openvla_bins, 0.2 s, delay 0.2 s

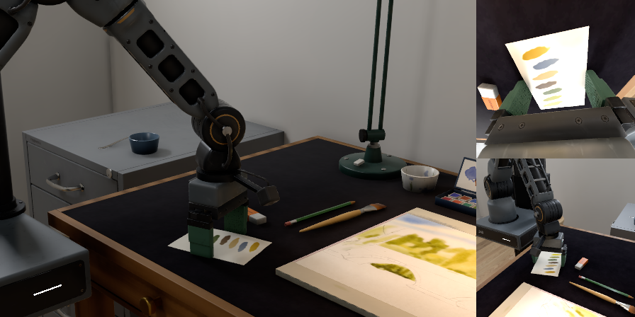R -31 126 1195, 0 95 30, -49 26 -83, 94. Camera 500, 0 -95 -31

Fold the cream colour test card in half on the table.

127 129 126 130 128 128 228
